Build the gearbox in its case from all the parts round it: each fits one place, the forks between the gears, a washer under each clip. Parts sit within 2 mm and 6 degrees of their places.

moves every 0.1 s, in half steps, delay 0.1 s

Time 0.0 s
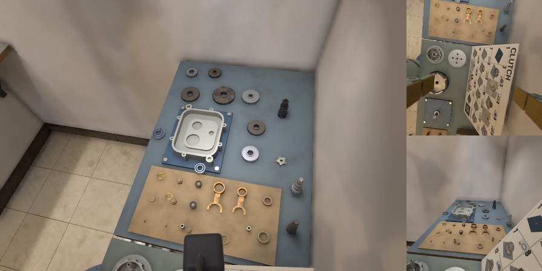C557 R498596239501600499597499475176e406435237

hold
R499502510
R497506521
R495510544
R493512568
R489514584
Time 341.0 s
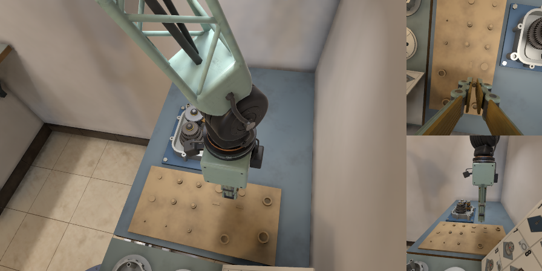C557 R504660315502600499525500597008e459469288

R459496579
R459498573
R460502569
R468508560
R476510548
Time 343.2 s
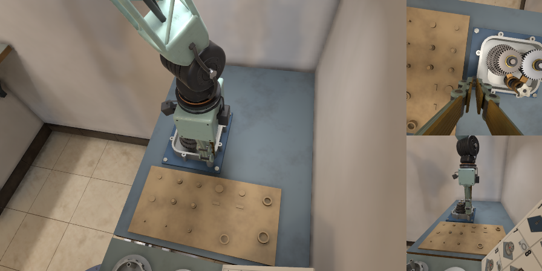C557 R490664341501600501525499597008e451473307

R501502501
R500504503
R499504501
hold
R500504500
R500504500
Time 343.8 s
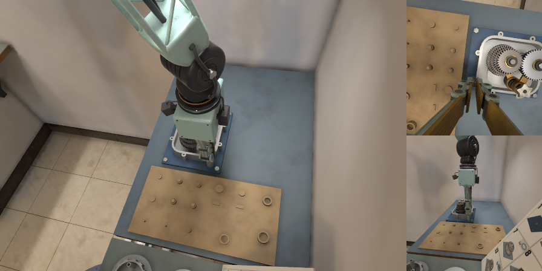C557 R490665342501600501525499597008e451473308

R500504500
hold
R500504500
hold
hold
hold
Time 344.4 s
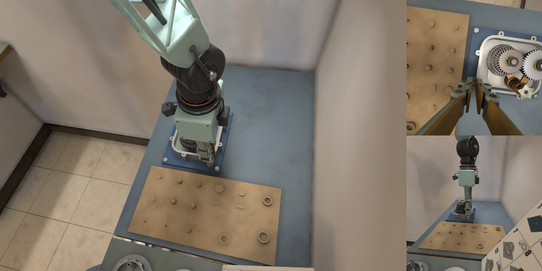C557 R490666342501600501525499597008e452474308

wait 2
R500502500
R501504501
R501508501
R501508501
R501510501
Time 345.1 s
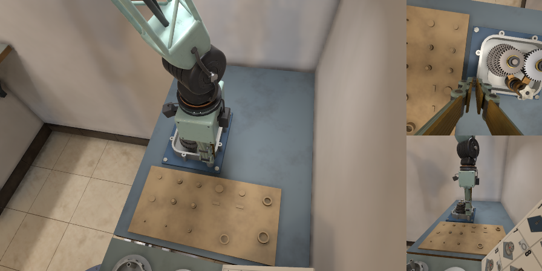C557 R490667342501600500525500597008e453475308

R501508501
R501512501
hold
hold
hold
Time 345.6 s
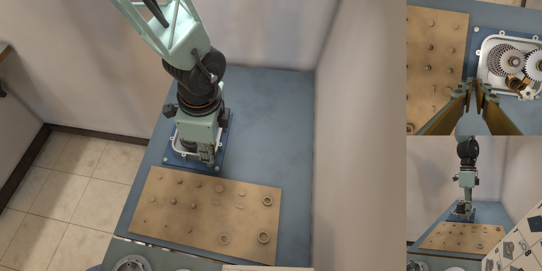C557 R490667342501600500525499597008e453475309

R503512503
hold
hold
R501510501
R501508501
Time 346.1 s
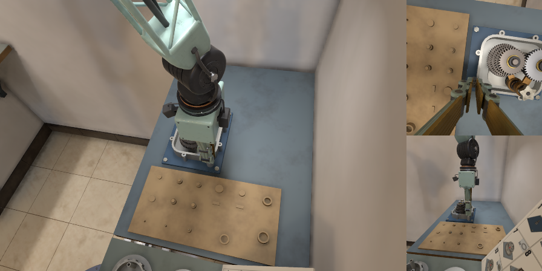C557 R490667342501600500525500597008e453475309

R503504500
R503502500499500499514
R501500501501500499503
R501500501501500499515
R501500501
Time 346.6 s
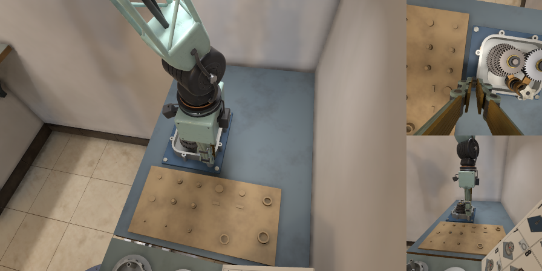C557 R491667342501600501525499597017e453475308

hold
R500498500
hold
R500494500
R500488500
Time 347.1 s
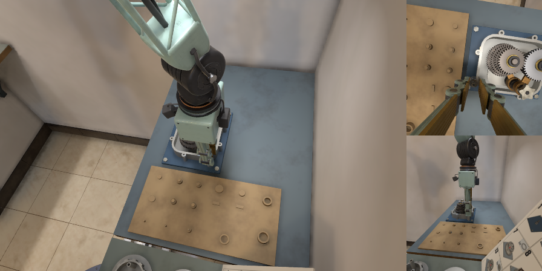C557 R491667342502600501525499597024e453475308

R500478500
R497472500500500500510
R493460499
R489446498499500501526
R483434493
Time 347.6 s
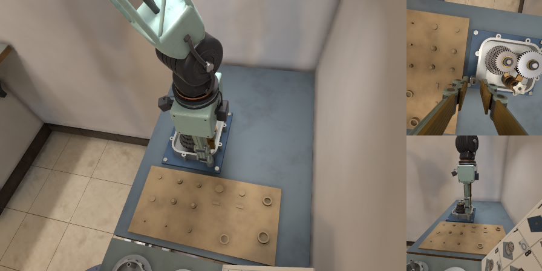C557 R490659342502600501525498597039e448470305

R477430493500500500524
R467430498
R461438505499500501518
R465454506
R475470504
